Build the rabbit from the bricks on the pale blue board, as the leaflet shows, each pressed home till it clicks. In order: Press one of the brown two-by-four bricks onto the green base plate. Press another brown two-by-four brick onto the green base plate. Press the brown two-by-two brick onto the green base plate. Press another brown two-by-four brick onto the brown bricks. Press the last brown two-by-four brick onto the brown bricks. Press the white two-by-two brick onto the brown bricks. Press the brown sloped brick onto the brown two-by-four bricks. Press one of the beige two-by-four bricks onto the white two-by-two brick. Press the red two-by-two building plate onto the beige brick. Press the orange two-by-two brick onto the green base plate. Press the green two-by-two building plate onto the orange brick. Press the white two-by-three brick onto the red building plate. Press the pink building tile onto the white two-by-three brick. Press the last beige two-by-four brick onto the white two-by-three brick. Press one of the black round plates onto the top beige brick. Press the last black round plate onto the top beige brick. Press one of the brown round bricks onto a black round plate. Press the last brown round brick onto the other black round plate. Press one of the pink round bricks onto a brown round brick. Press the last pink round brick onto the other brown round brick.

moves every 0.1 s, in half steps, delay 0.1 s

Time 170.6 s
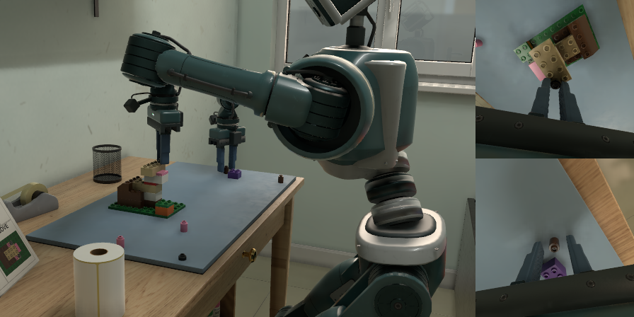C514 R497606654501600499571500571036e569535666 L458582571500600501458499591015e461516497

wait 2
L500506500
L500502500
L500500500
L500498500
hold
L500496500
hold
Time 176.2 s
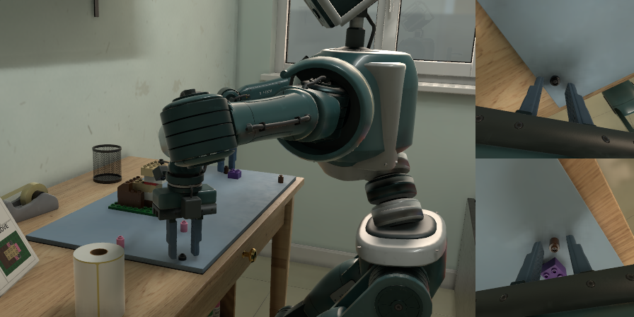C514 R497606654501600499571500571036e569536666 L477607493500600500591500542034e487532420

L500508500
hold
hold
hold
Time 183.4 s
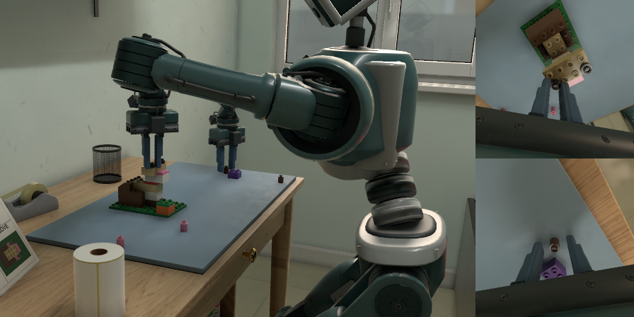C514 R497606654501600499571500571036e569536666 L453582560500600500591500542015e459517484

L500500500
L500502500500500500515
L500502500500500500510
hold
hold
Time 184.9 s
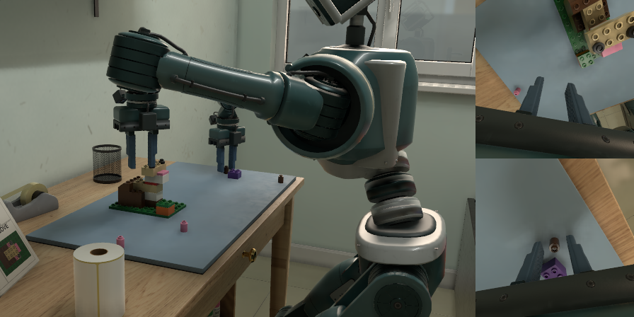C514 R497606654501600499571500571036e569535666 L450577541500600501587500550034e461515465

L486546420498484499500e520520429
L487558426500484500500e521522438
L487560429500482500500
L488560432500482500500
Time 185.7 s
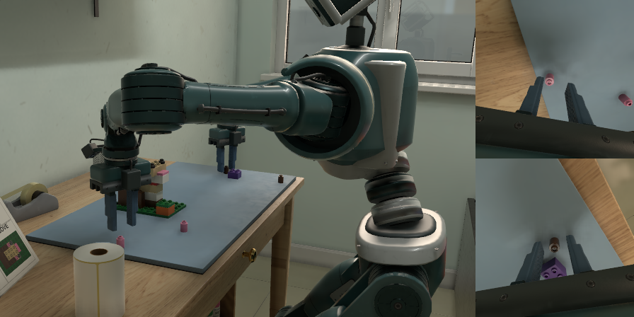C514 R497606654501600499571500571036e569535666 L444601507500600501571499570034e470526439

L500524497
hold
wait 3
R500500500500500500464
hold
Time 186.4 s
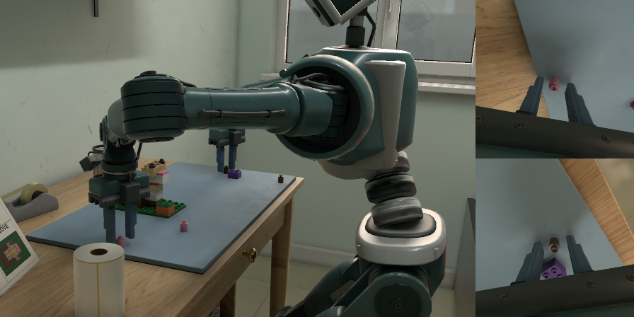C514 R497606654501600499571500571036e569535666 L444606507500600501571499571034e471528438

hold
L500502500
hold
hold
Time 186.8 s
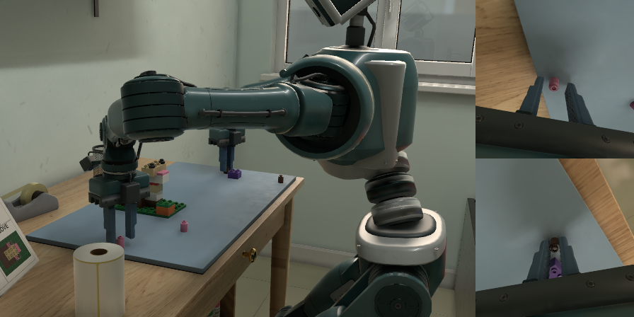C514 R497606654501600499571500571015e569535666 L444605507500600501571499571034e471528438

hold
hold
R502480501
R502458501
R498436496
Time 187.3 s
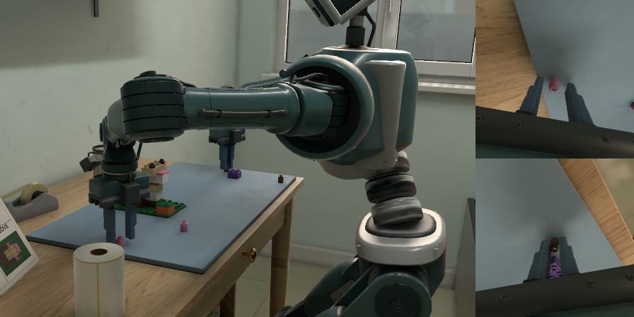C514 R497603654501600499571500571015e569535666 L444606507500600501571499571034e471529438

R493424489
R481430470501498498500
R468448450501494498500
R462468435500492500500
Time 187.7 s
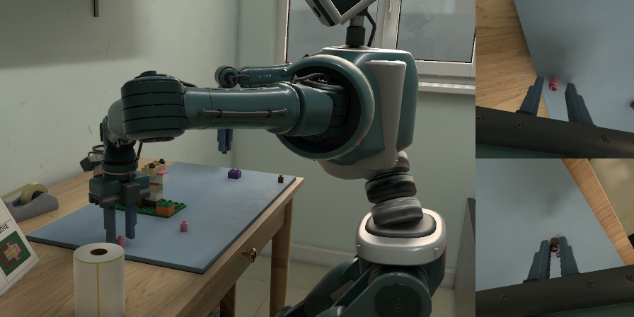C514 R494588649501600500570499572015e568532666 L444606507500600501571499571034e471529438

R461478426500492500500
R461484423500492500500
R461482423500492500500e435484482
R460482425499492502500 Le496494505
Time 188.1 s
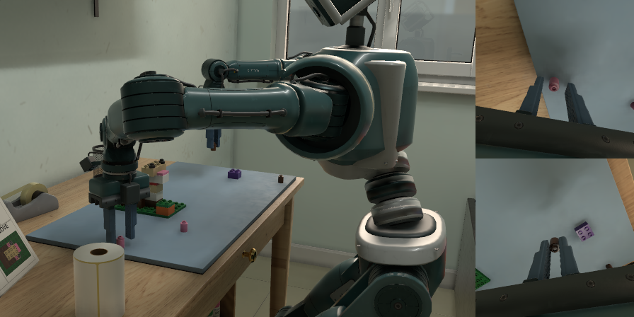C514 R486583634501600500565499576015e556530664 L444606507500600501571499571034e471529438

R460482425499492502500
R460482422500492500500
R461482421500492500500
R462480422499492502500 L500500500
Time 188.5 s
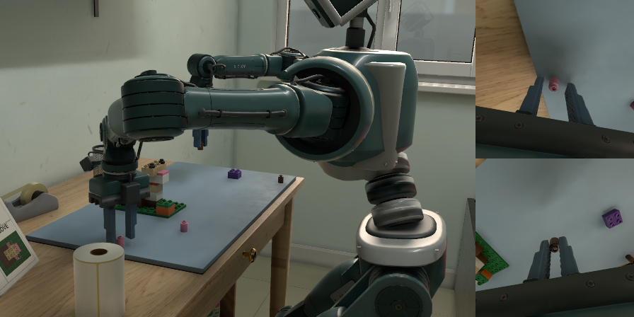C514 R477579617501600500561499580015e542527659 L444606507500600501571499571034e471528438

R463480425499492502500
R461482426500492500500
R461484426500492500500
R460486425500492500500
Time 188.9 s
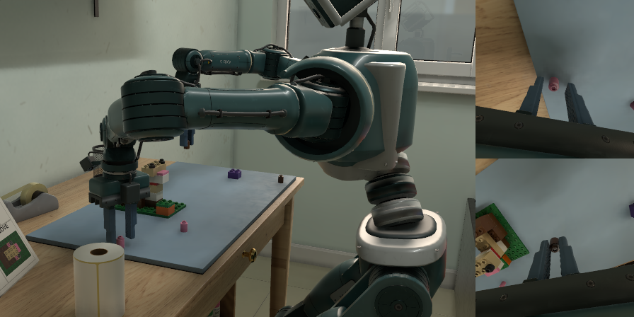C514 R470576602501600500556499583015e528525650 L444606507500600501571499571034e471528438

R461490423499492502500e443486443
R461494423499492502500
R461496423499492502500
R462498422500492500500
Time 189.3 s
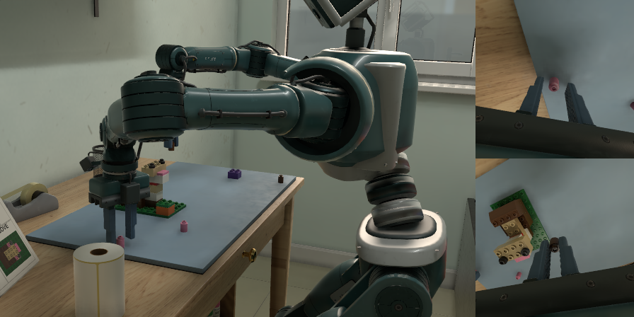C514 R462573586501600500551500586015e516522638 L444606507500600501571499571034e471528438

R462498422500492500500
R461498423500492503500
R463498430500492503500
R474508449
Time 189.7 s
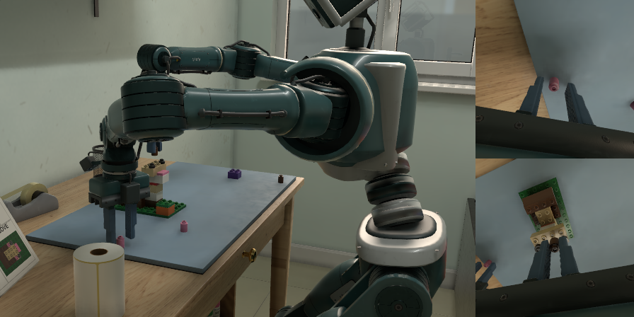C514 R453573567501600500545499589015e506522623 L444606507500600501571499571034e471528438

R487518472500498500500
R495514491
hold
R500500500
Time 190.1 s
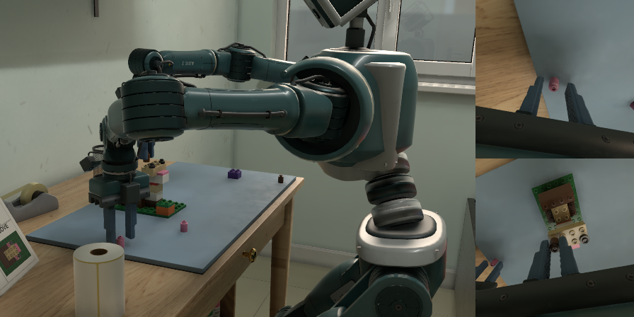C514 R450575562501600500544499590015e503524615 L444606507500600501571499571034e471528438

hold
R500502500
R500504497
R500508497
R500508497
R501508498
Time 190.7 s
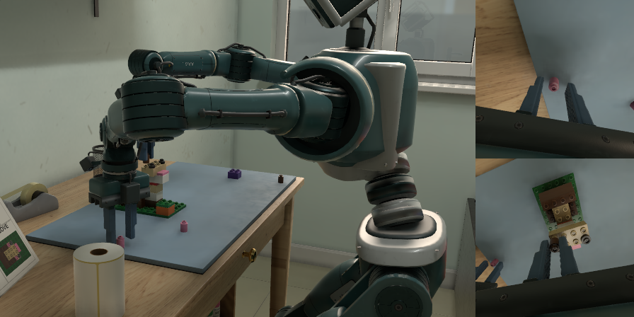C514 R450576561501600500544499590015e502524615 L444606507500600501571499571034e471528438

R500506500
R500506500
R500508500
hold
R500508500
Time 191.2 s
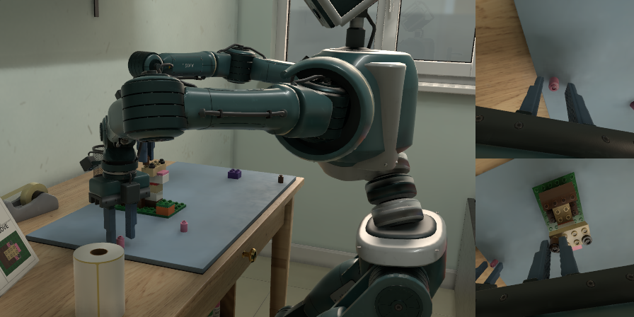C514 R450577561501600500544499590015e502524615 L444606507500600501571499571034e471528438

hold
hold
R500506500
R500504500
hold
R499504502
hold
R499506502
R499508502
R499510502
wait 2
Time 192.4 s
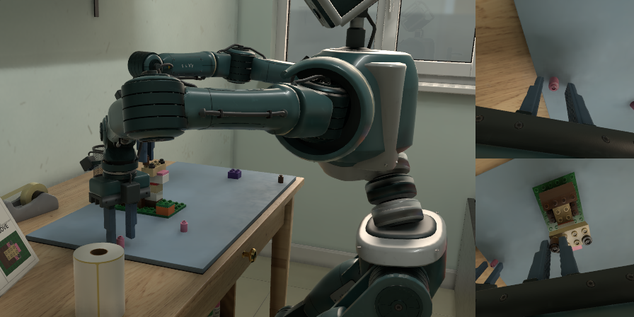C514 R450577561501600500544499590015e502525614 L444606507500600501571499571034e471528438

R500506503
R502502501
R502500501
R500498503
R499498502
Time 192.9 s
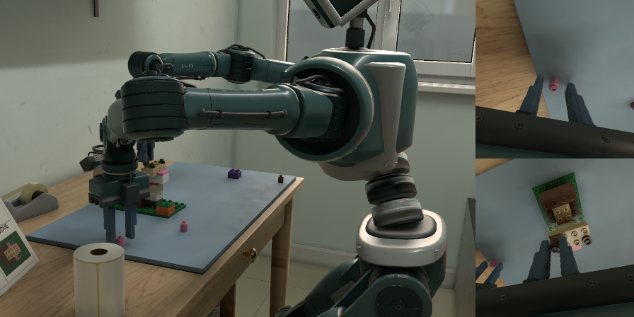C514 R450577561501600500544499590015e502524615 L444606507500600501571499571034e471528438

hold
hold
hold
R500502500
R500504500
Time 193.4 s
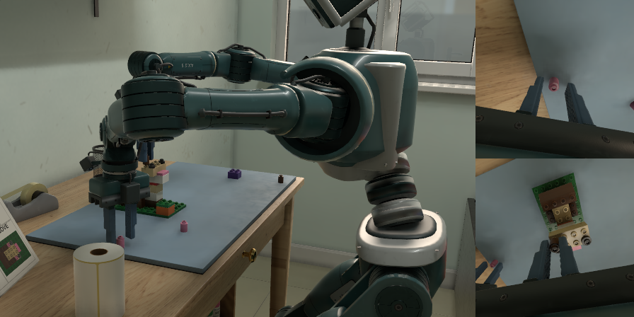C514 R450577561501600500544499590015e502524615 L444606507500600501571499571034e471528438

R500504500
R500504500
hold
R500506500
hold
R500508500
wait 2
R500506500
R500502500
R500500500
R500498500500500503500
hold
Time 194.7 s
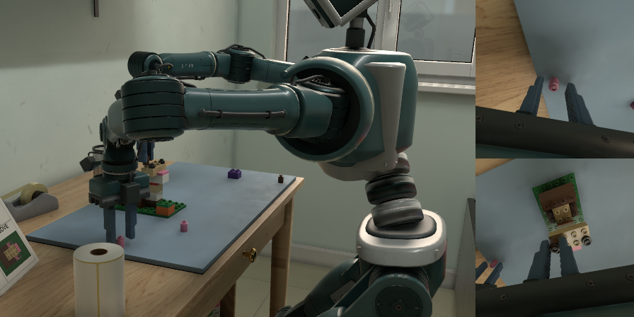C514 R450577561501600500544499590015e502525615 L444606507500600501571499571034e471528438

R499498502502500504500
hold
R500500500500500503500
R500500500
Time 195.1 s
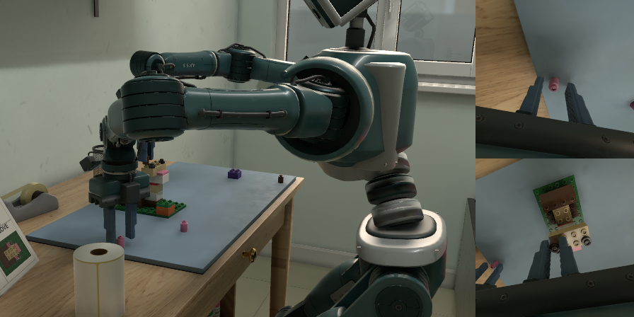C514 R450577561498600501544500590015e503524615 L444606507500600501571499571034e471528438

hold
hold
R500502500
hold
R500504500
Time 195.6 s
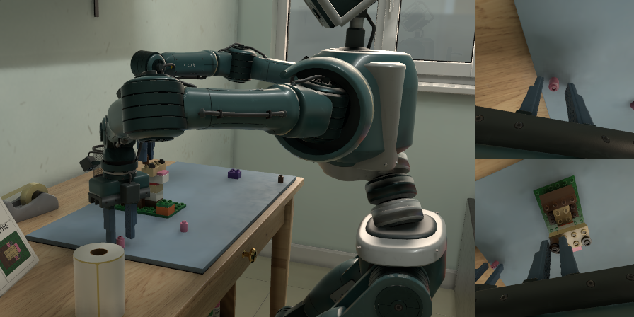C514 R449577562498600501544500590015e503524616 L444606507500600501571499571034e471528438

R500504500
hold
R500502500
hold
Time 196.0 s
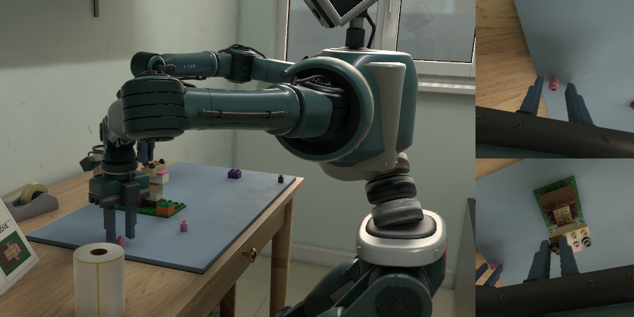C514 R449577562498600501544500590015e503524616 L444606507500600501571499571034e471528438

hold
hold
R501500498
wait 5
R500502500
hold
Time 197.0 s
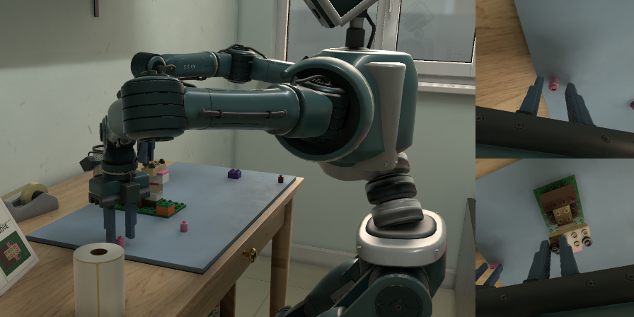C514 R450577561498600501544500590015e503524616 L444606507500600501571499571034e471528438

R500504500
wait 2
R500506500
R502510501
R502512501
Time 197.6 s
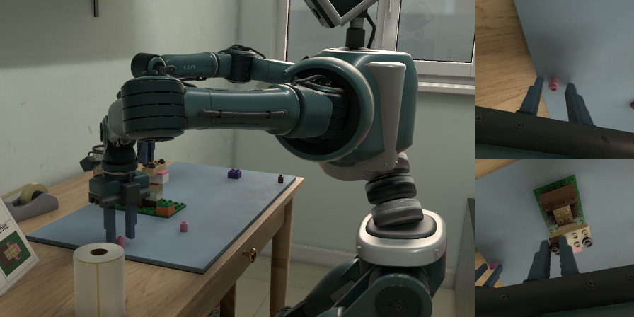C514 R450578561498600501544500590015e503525616 L444606507500600501571499571034e471528438

R502512501
R502512501
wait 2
R502508501
R500504500
R500502500
R500498500
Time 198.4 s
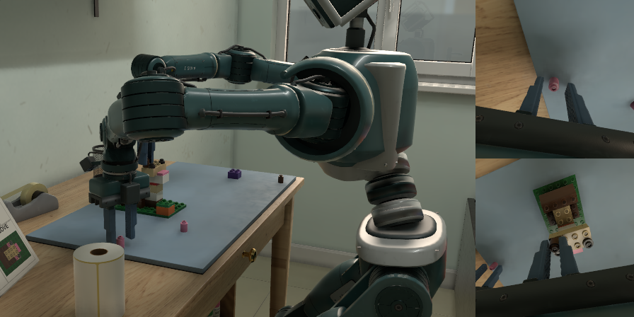C514 R450578561497600501544500590015e503525616 L444606507500600501571499571034e471528438

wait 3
R500498500
hold
R502496501
hold
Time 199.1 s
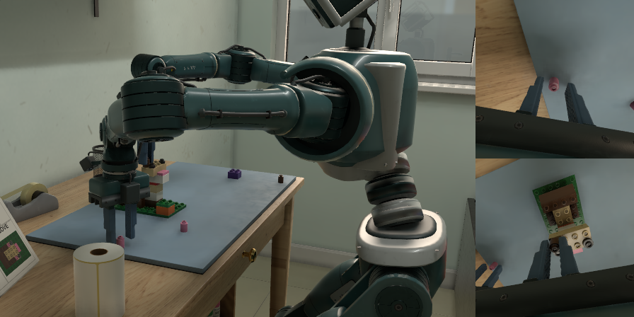C514 R450578561498600501544500590015e503525616 L444606507500600501571499571034e471528438

hold
hold
R498502499
R498502499500500500514
R500502500500500500510
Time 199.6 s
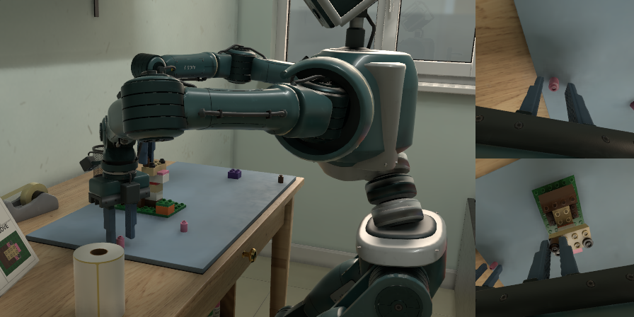C514 R450578561498600501544500590015e503525616 L444606507500600501571499571034e471528438

hold
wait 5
R500502500
hold
hold
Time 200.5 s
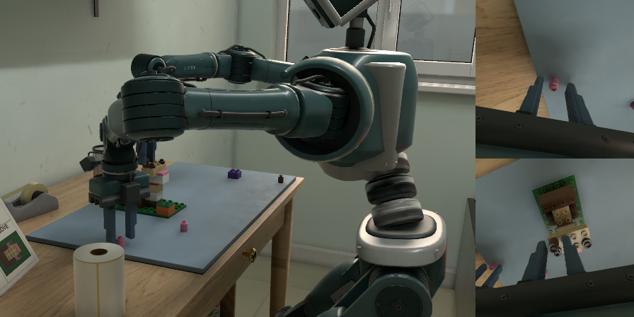C514 R450578561498600501544500590025e503525616 L444606507500600501571499571034e471528438

hold
R500486500
R502472501
R511468509
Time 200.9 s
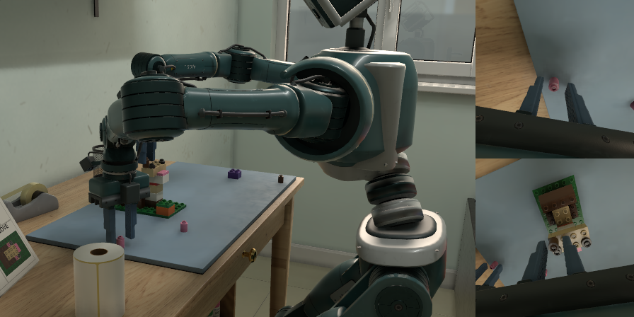C514 R450578561498600501544500590025e503524616 L444606507500600501571499571034e471528438

R522474520501502498509
R545484540500506497500
R562494557498508496500
R573502565498508496500
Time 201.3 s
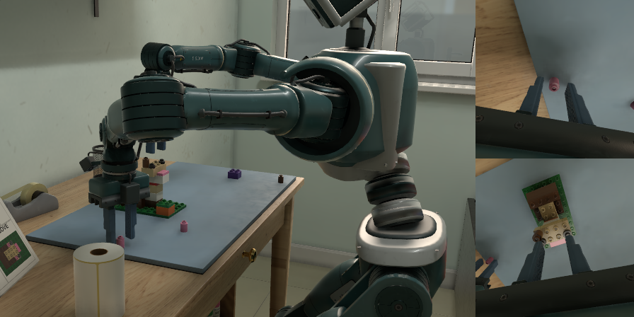C514 R457572568499600501546500589034e506522622 L444606507500600501571499571034e471528438

R573508565498508496500
R572514564500506497500
R571520561500506497500e558504569
R571522559501506498500
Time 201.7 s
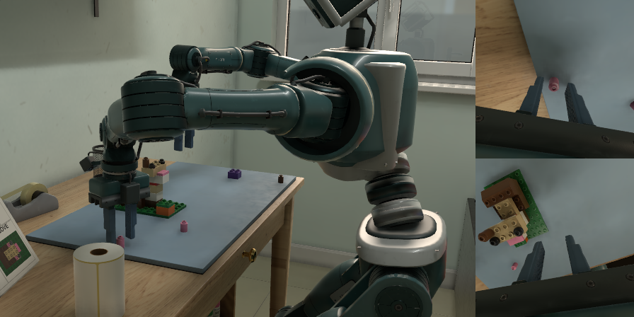C514 R472574582500600500551500586034e517523639 L444606507500600501571499571034e471528438

R571524559501506498500
R573524560
R574522561498504499500
R575524560498506499500
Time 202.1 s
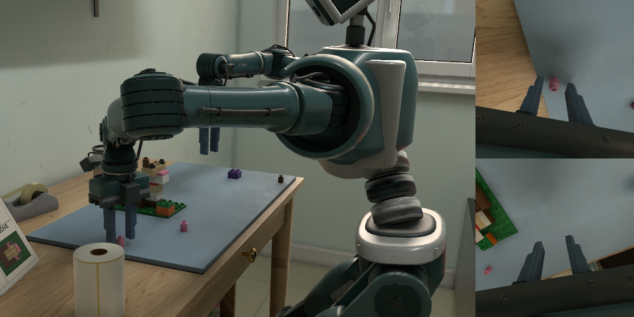C514 R487579594500600500554500584034e531525652 L444606507500600501571499571034e471528438

R575524560501506498500
R575524560501506498500
R577524558501506498500
R577524558500506500500
